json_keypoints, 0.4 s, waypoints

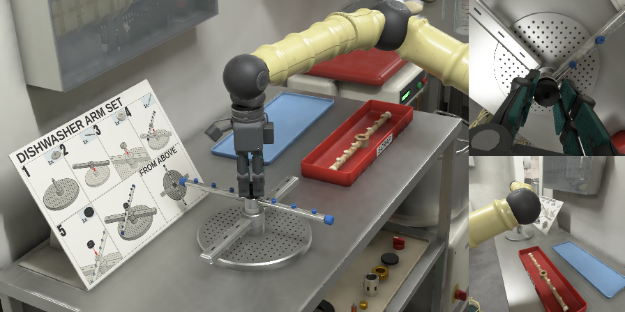R 650 189 134, 0 0 -100, 49 -87 0, 31. Camera -93 1357 906, 49 -74 -46, -85 -53 -6
{"arm": {"points": [649.7, 189.5, 253.8, 637.2, 211.6, 133.8, 662.1, 167.1, 133.8]}}

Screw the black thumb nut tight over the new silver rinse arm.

{"arm": {"points": [650.1, 188.9, 253.7, 652.6, 198.7, 133.7, 647.2, 179.3, 133.7]}}
